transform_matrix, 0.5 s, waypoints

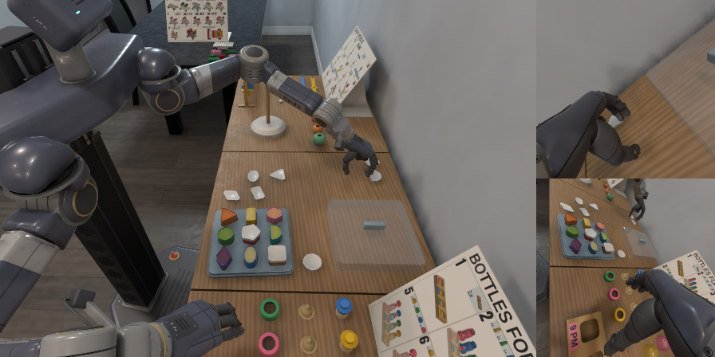R 401 -360 214, 0 0 -100, 50 86 0, 96, tips 15 -12 123, 21 106 124, 4 106 125, -13 107 122, -28 104 102. L 670 281 84, 2 0 -100, -99 -16 -2, 50, tips 15 -15 124, 24 -79 125, 6 -79 126, -9 -40 66, -21 -39 59. Camera 564 -514 759, -17 71 -68, 97 22 -2
right matrix: -0.864 0.503 0.001 0.401 0.503 0.864 -0.003 -0.360 -0.003 -0.002 -1.000 0.214; gripper: 0.096; thumb: 0.015 -0.012 0.123; index: 0.021 0.106 0.124; middle: 0.004 0.106 0.125; ring: -0.013 0.107 0.122; little: -0.028 0.104 0.102
left matrix: 0.160 -0.987 0.021 0.670 -0.987 -0.160 -0.001 0.281 0.004 -0.021 -1.000 0.084; gripper: 0.050; thumb: 0.015 -0.015 0.124; index: 0.024 -0.079 0.125; middle: 0.006 -0.079 0.126; ring: -0.009 -0.040 0.066; little: -0.021 -0.039 0.059

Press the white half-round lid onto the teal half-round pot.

right matrix: -0.864 0.503 0.002 0.400 0.503 0.864 -0.003 -0.360 -0.003 -0.001 -1.000 0.213
left matrix: 0.141 -0.990 0.025 0.733 -0.990 -0.141 -0.001 0.344 0.005 -0.025 -1.000 0.077; gripper: 0.049; thumb: 0.015 -0.014 0.124; index: 0.024 -0.080 0.125; middle: 0.006 -0.079 0.125; ring: -0.010 -0.040 0.066
